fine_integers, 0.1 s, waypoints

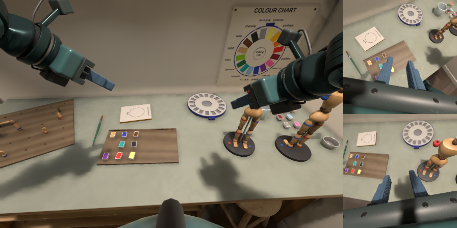R 420 -184 315, 60 22 -77, 34 -94 0, 40. L 446 164 356, 49 -41 -77, -64 -77 0, 30. Base. Head 0 41. Camera 113 -1 544, 75 0 -66, 0 -100 0
41998,-18373,31492,-28052,-4988,-10190,3997,44632,16415,35610,25928,-9400,9406,2989,0,0,0,-18,7197

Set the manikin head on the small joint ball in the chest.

42088,-18333,31559,-28109,-4859,-10102,3997,44641,16437,35573,25923,-9398,9408,2989,125,4571,23,96,7183
